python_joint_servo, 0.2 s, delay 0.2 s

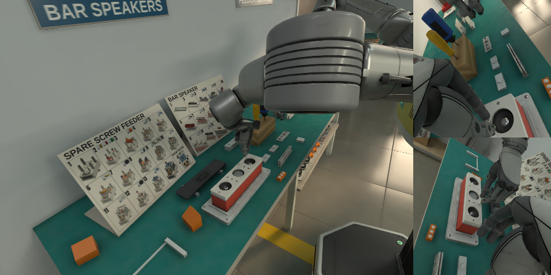R joints 113 61 -120 144 36 -32 81, 454 -38 209, 0 0 -100, 56 83 0, 70, tips 11 7 134, 26 94 135, 7 94 135, -11 44 72. L joints 93 66 -100 115 124 -36 -45, 563 156 137, 0 -1 -100, 1 100 -1, 0, tips 17 -40 135, 17 -61 136, 7 -48 74, -11 -44 66. Torso joints 648. Base. Camera 354 772 565, 44 -75 -49, -89 -45 -11
right.servo_j([1.970, 1.058, -2.102, 2.517, 0.623, -0.559, 1.411])
right.gripper.move(0.070)
right.move_thumb(0.011, 0.007, 0.134)
right.move_index(0.026, 0.094, 0.135)
right.move_middle(0.007, 0.094, 0.135)
right.move_ring(-0.011, 0.044, 0.072)
left.servo_j([1.625, 1.160, -1.737, 2.005, 2.166, -0.631, -0.794])
left.gripper.move(0.000)
left.move_thumb(0.017, -0.040, 0.135)
left.move_index(0.017, -0.061, 0.136)
left.move_middle(0.007, -0.048, 0.074)
left.move_ring(-0.011, -0.044, 0.066)
torso.move(0.648)
base.move(0.000, 0.000, 0.000)

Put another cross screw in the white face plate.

right.servo_j([1.972, 1.058, -2.103, 2.517, 0.626, -0.558, 1.410])
right.gripper.move(0.071)
right.move_thumb(0.012, 0.007, 0.134)
right.move_ring(-0.011, 0.044, 0.071)
left.servo_j([1.594, 1.212, -1.749, 2.041, 2.157, -0.627, -0.828])
left.move_thumb(0.017, -0.046, 0.133)
left.move_index(0.018, -0.055, 0.134)
left.move_middle(0.007, -0.047, 0.074)
left.move_ring(-0.011, -0.045, 0.065)
